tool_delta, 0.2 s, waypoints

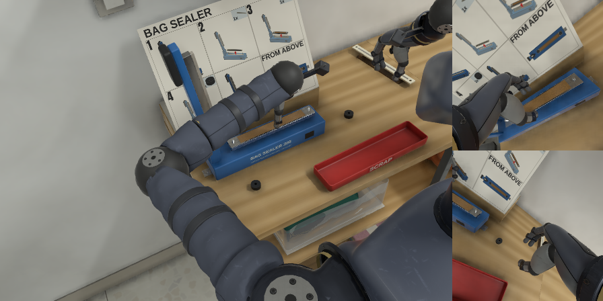R 321 638 787, 0 100 0, -42 0 91, 40, tips 15 20 124, 24 74 125, 7 74 125, -10 40 66, -21 39 60. L 26 702 730, 0 100 -1, 41 0 -91, 48, tips 15 -16 124, 24 -79 126, 6 -79 126, -10 -40 66, -22 -39 59. Base. Camera 810, -9 74 66, 99 12 0

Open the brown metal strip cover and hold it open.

R500500500500500500499t500500500i500500500m500500500r500500499l500500500 L500498509500500500499t500500500i500500500m500501500r500500500l500500500 B500500500
